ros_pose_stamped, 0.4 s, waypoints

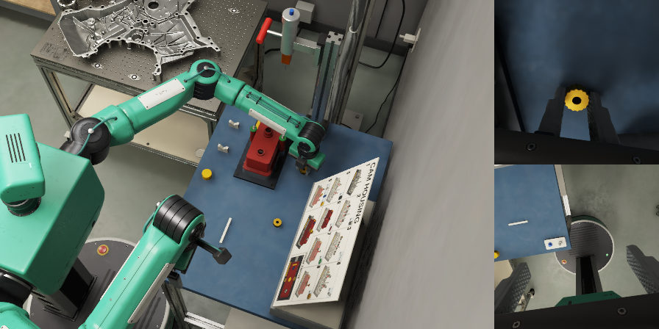R 501 -18 524, 0 0 -100, 0 -100 0, 110. L 632 549 16, 0 0 -100, 97 -26 0, 25. Base. Camera 747 -351 1672, -16 45 -88, 94 34 1
right_pose: {position: {x: 0.5010, y: -0.0178, z: 0.5235}, orientation: {x: 1.000, y: 0.000, z: -0.001, w: 0.001}}
right_gripper: {position: 0.1100}
left_pose: {position: {x: 0.6325, y: 0.5490, z: 0.0164}, orientation: {x: -0.793, y: -0.609, z: 0.001, w: 0.001}}
left_gripper: {position: 0.0251}
base: {forward: 0.0000, left: 0.0000, turn_left: 0.000}

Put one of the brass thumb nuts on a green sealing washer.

right_pose: {position: {x: 0.5004, y: -0.0181, z: 0.5237}, orientation: {x: 1.000, y: 0.000, z: -0.001, w: 0.000}}
left_pose: {position: {x: 0.6310, y: 0.5491, z: 0.0419}, orientation: {x: -0.793, y: -0.609, z: 0.000, w: 0.000}}
left_gripper: {position: 0.0000}
base: {forward: 0.0006, left: -0.0004, turn_left: 0.000}
